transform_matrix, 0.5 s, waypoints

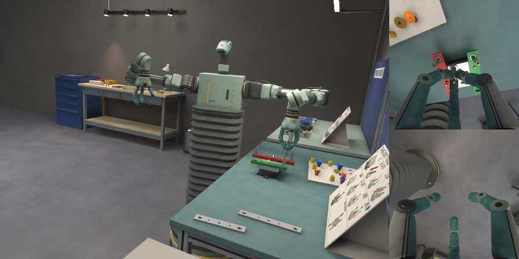R 283 -421 270, 0 0 -100, 1 -100 0, 63, tips 0 -39 147, 34 20 147, -34 20 147. L 429 406 151, 0 0 -100, 100 3 0, 6, tips 0 11 146, 10 -6 145, -9 -5 145. Base. Camera 1835 252 513, -95 -21 -23, -24 97 7
right matrix: 1.000 0.010 -0.002 0.283 0.010 -1.000 0.000 -0.421 -0.002 0.000 -1.000 0.270; gripper: 0.063; thumb: 0.000 -0.039 0.147; index: 0.034 0.020 0.147; middle: -0.034 0.020 0.147
left matrix: -0.032 0.999 -0.002 0.429 0.999 0.032 0.004 0.406 0.004 -0.002 -1.000 0.151; gripper: 0.006; thumb: 0.000 0.011 0.146; index: 0.010 -0.006 0.145; middle: -0.009 -0.005 0.145
base: 0.000 0.000 0.000

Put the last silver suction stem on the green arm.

right matrix: 1.000 0.010 -0.001 0.283 0.010 -1.000 0.000 -0.421 -0.001 0.000 -1.000 0.270; gripper: 0.062; thumb: 0.000 -0.040 0.147; index: 0.035 0.020 0.147; middle: -0.034 0.019 0.147
left matrix: -0.031 0.999 -0.012 0.454 1.000 0.031 0.004 0.276 0.004 -0.012 -1.000 0.147; gripper: 0.000; thumb: 0.000 0.000 0.139; index: -0.005 0.003 0.136; middle: 0.006 0.003 0.136
